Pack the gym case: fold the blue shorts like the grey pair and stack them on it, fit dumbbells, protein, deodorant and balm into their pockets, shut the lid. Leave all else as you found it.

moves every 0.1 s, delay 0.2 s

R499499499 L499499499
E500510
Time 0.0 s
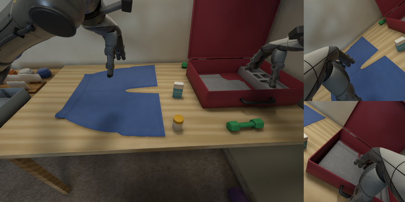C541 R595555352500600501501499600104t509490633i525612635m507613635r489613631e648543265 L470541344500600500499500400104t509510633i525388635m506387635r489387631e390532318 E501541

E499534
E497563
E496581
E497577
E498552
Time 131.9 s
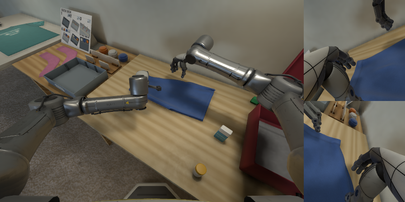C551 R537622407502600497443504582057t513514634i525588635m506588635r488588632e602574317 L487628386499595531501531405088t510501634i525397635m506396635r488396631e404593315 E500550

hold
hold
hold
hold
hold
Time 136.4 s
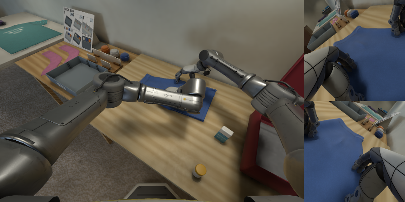C551 R549641405494600495411497545065t512510634i525591635m506592635r488592632e601580316 L525641366502600506578502437065t512490634i525409635m506408635r489408631e459577326 E500550

R499502499 L499502499
R499502498 L499501499
R499502498 L499501499
R499502498 L499502499
R499502499 L499502499
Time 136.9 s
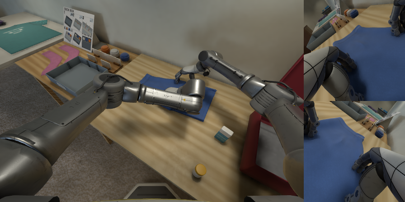C551 R549643405494600495411497545065t512510634i525591635m506592635r488592632e600581316 L525642366502600506578502437065t512490634i525409635m506408635r489408631e459578326 E500550

R499502499 L499502499
hold
hold
R499502498 L499502499
hold
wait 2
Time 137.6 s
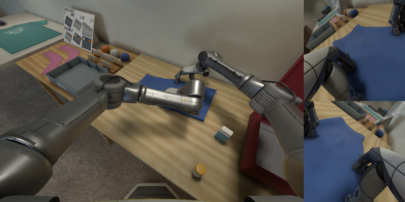C551 R549643406494600496411497545065t512510634i525591635m506592635r488592632e600581316 L525643366502600505578502437065t512490634i525409635m506409635r489408631e459578326 E500550

hold
Rm501500500
Rt500500499
hold
Lm500499501
hold
Rt500503501i500498500m500499500r500499500 Lt500499500i500502500m500501500r500502500
R499502498t501506501i500495500m499495500r500495500 Lt501495500i500505500m500505500r500505500
Li500505500
Ri500495500m500495500r500495500 Li500505500m500505500r500505500
R498503499t501505500i500495500m500495500r500495500 Lt501495500i500505500m500505500r500505500
Ri500495500m500495500r500495500 L499502500i500505500m500505500r500505500
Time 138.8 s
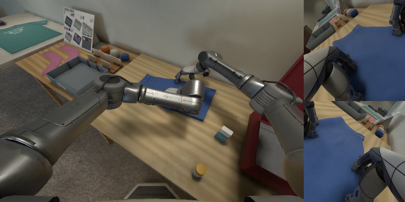C551 R549643406494600496411497545060t512512634i525587635m506588635r488588632e600581316 L525643366502600506578502437060t512488634i525413635m506411635r489412631e459578326 E500550

Ri500495500m500495500r500495500 Lt501495500i500505500m500505500r500505500
Rt501505500i500495500m500495500r500494500 Lt501495500i500505500m500505500r500505500
R499502498t501505500i500495500m500495500r500494500 Li500505500m500505500r500505500
Ri500495500m500495500r500494500 Lt501495500i500505500m500505500r500505500
Rt501506500i500495500m500495500r500494500 Lt501495500i500505500m500505500r500505500
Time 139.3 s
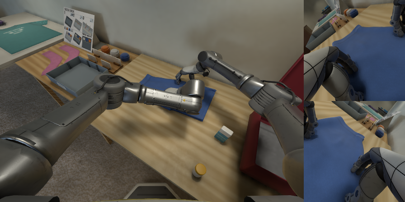C551 R549643406494600496411497545053t512513634i525580635m507583635r488580632e600581317 L525643367502600506578502437052t513486634i525420635m506416635r489419631e459578326 E500550

Ri500495500m500495500r500494500 L499503499t501494500i500505500m500505500r500505500
R498503498t501506500i500495500m500495500r500494500 L499502499i500505500m500505500r500505500
Rt501506500i500495500m500495500r500494499 Lt501494500i500505500m500505500r500505500
Rt501507500i500495500m500495500r500494499 Lt501494500i500505500m500505500r500505500
Ri500495500m500495500r500494500 Lt501494500i500505500m500505500r500505500
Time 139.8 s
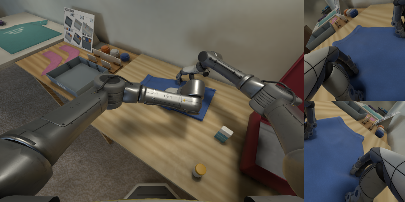C551 R549643406494600496411497545044t513515634i525573635m507578635r488571632e600581317 L525643367502600506578502437043t513483634i525427635m506422636r489426631e459578326 E500550

R499502499t501507500i500495500m500495500 Lt501494500i500506500m500506500r500505500
Rt501507500i500495500m500495500r500495500 Lt501494500i500506500m500506500r500505500
R499503499t501507500i500494500m500495500r500494500 L499503499t501493500i500506500m500506500r500506500
R499503498t501508500i500494500m500494500r500494500 Lt501493500i500507500m500506500r500506500
Rt501508500i500494500m500494500r500495500 Lt501493500i500507500m500506500r500506500
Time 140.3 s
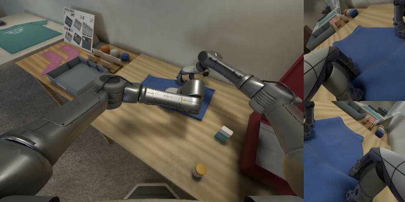C551 R549643406494600496411497545034t513519634i525566636m507572636r488563631e600581317 L525643367502600506578502437032t514479634i525434636m507428636r489433632e459578326 E500550

Rt501508500i500494500m500494500r500494500 L499502498t501493500i500507500m500506500r500506500
Rt501509500i500493500m499494500r500494500 Lt501492500i500508499m500506500r500506499
Rt501504499i500493499m499494499r500494500 L499503499t501492500i500508499m500506500r500507499
Ri500492498m500494499 Lt501496499i500508498m500506499r500506499
Rm500494499 Lm500506499r500505500
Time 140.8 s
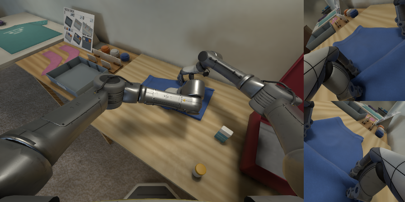C551 R549643406494600496411497545021t514524635i525558637m507564636r488554632e600581317 L525643366502600506578502437019t514475635i525443636m507436636r489441632e459578326 E500550

Rm500495500 Li499504499m500506500r500505500
Rm500495500 Lm500505500
Rm500495500 Lm500506500
R499502498m500495500 L500502499t502487498i499505498m499503498
R499501499m500494500 L500501498t504469492i496514494m499507496
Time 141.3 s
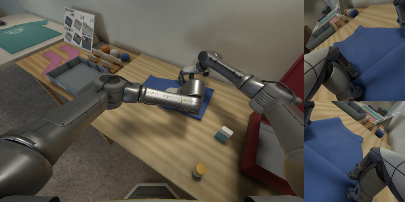C551 R549643406494600496411497545015t514523634i526552635m507557635r488551632e600581317 L525643367502600506578502437014t514476635i525448635m507443636r489448632e459578326 E500550

R500501499t501513499i498498499m500498499 Lt506453481i493521488m499511493
R500501498t503531492i496488495m499493496 L498500499t507452477i493522487m499513493
R500500498t506546482i493479489m498489492 L498500499t506454477
Rt506548477i493474486m498486492 Lt506454477m498513494
Rt506546477i492475486m500485492 Lt506454476m497514493
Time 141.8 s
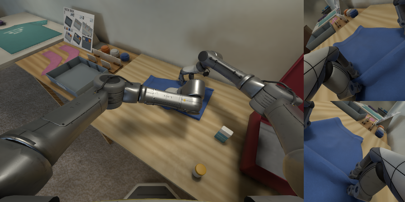C551 R549643406494600496411497545006t515531634i525552635m506554635r488552632e600581316 L525643366502600506578502437002t516467634i524451634m508446634r489447632e459578326 E500550

Rt506545477 Lt507453476
R499500499t506546477m498483492 Lt507453476m497515493
Rt506546477 L499500499t507453476
Rt506546477m499483491 Lt507453476m497515492
Rt507547476 Lt507453475m499515491
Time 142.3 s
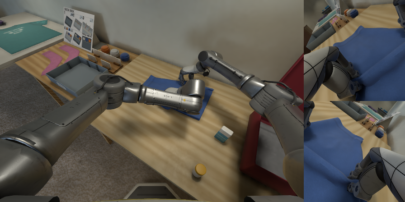C551 R549643406494600495411497545003t516533633i525551635m506554636r488552632e600581316 L525643366502600506578502438001t516466634i524451634m507447636r489447632e459578326 E500550

Rt507547476 Lt507453475
Rt507547476 Lt507452475
Rt507547476 Lt507452475
R500499499t507547476 L499499498t507452475
R499496500t507547476 L499496498t507452475
R499491499t507547476 L499492499t507452475e500489503
R499486498t507547476 L498488499t507452475e500481506
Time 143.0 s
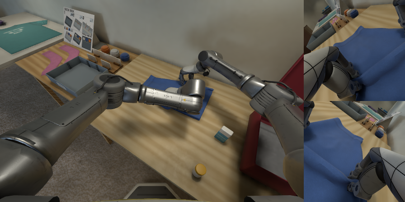C551 R549642406494600495411497545003t516534634i525551635m506554636r488552632e600581316 L525642366502600506578502437001t516466634i524450634m507447636r489447632e459578326 E500550

R499484498t507547476 L498485498t507452475
R499484499t507547476 L498484498t507452475e500482506
R499483500t507547476 L499484499t507452475e502477506
R499482500t507547475 L500483499t507452475
R500482499t507547475 L500483499t507452475m498516491e502481504
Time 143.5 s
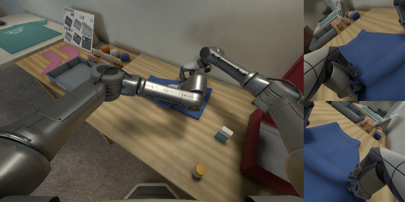C551 R549636405494600496411497545003t516534634i525552635m506554637r488552632e602578316 L525636366502600506578502437001t516466634i525450634m507447636r489447632e459570328 E500550

R500484498t507547475 L499484499t507452475e502477504
R499487499t507547475 L498487499t507452475
R499491499t507547475 L498492499t507452475
Rt507547475 L499496499t507452475
Rt507547475 Lt507452475
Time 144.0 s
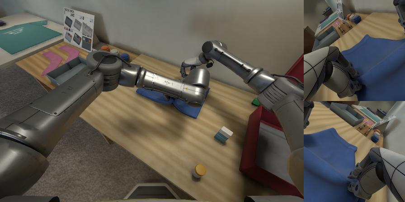C551 R549629406494600496411496545003t516534634i525552635m506554637r488552632e604575316 L525629366502600506578502437001t516466634i525450634m506447636r489447632e459560331 E500550

Rt507547475 Lt507452475
Rt507547475 L499499498t507452475
Rt507547475 Lt507452475
Rt507547475 Lt507452475
R499498499t507547475 Lt507452475
Rt507547475 L498499498t507452475
Rt507547475 Lt507452474
Rt507547475 Lt507452474
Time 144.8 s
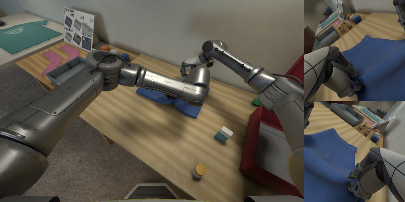C551 R549629406494600495411496545003t516534634i525552635m506554637r488552632e604575316 L525629366502600506578502437001t516466634i525450634m506447636r489447632e459560330 E500550

Rt507547475 Lt507452475
Rt507547475 Lt507452475
Rt507547475 Lt507452475
R499497499t507547475 L499497499t507452474
R499494499t507547475 L499495499t507452474e501494501
R500491499t507547475 L498492499t507452474e501488502
R500488498t507547475 L499489499t507452474e503484502
R499485498t507547475 L499486499t507452475e502482501
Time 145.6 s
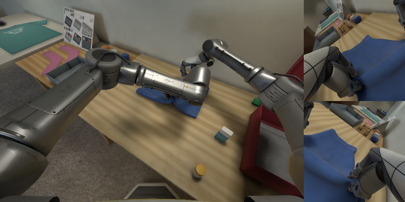C551 R549627406494600495411497545003t516534634i525552635m506554637r488552632e604574316 L525627366502600506578502437001t516465634i525450634m506447636r489447632e459558331 E500550

R499483498t507547475 L499483498t507452475e502481501
R499480498t507547475 L499480499t507452474e502476501
R499479498t507547475 L498478498t507452474e502474501
R499475499t507547475 L498474498t507452474
R500472499t507547475 L499471498t507452474e501471499
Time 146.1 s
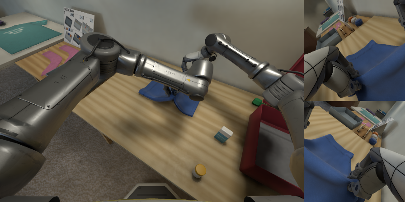C551 R549619405494600496411497545003t516534634i525552635m506554637r488552632e606571316 L525620366502600506578502437001t516465634i525450634m506447636r489447632e459548332 E500550

R500470498t507547475 L498469499t507452474e502468498
R499469498t507547475 L498468499t507452475
R499468499t507547475 L499469499t507452475e501472497
R499468499t507547475 L498469499500501500500t507452474e502467495
R500468498499502499500t507547475 L498468499500503500500t507452474
